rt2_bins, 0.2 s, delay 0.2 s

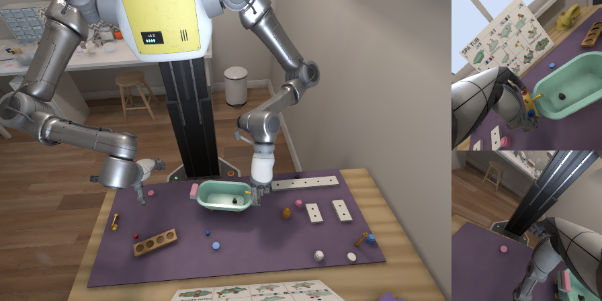R 448 -110 122, 0 0 -100, -98 20 0, 104, tips 7 -22 127, 25 124 128, 6 125 128, -11 125 125. L 510 257 117, 0 0 -100, -99 16 0, 47, tips 12 -8 134, 17 -95 136, 7 -49 68, -11 -47 60. Base. Camera 947 163 780, -69 1 -72, 6 100 -5

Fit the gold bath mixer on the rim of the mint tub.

0 128 128 128 128 128 128 0 128 128 128 128 128 128 128 128 128 128 128 128 128 128 125 128 128 128 176 128 128 129 128 128 128 128 128 128 128 128 128 128 128 128
